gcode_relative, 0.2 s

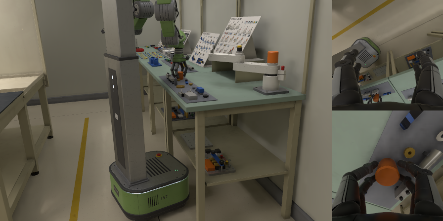R 331 120 812, 0 0 -100, -96 -27 0, 43, tips 18 -29 146, 18 30 147, -18 30 146, -18 -29 147. L 22 539 992, 0 0 -100, 68 73 0, 126, tips 18 74 147, 18 -74 147, -18 -74 147, -18 74 147. Base. Camera -659 -1601 1196, 43 85 -30, 88 -46 -4

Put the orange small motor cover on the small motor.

T1 G91 G1 X0.0 Y0.0 Z0.0 A0.0 B0.0 C0.0 S31.7
T1 M100 (thumb) 0.0 -0.7 0.1
T1 M100 (index) 0.0 -0.6 -0.9
T1 M100 (middle) 0.0 0.5 0.1
T1 M100 (ring) 0.0 0.6 -0.9
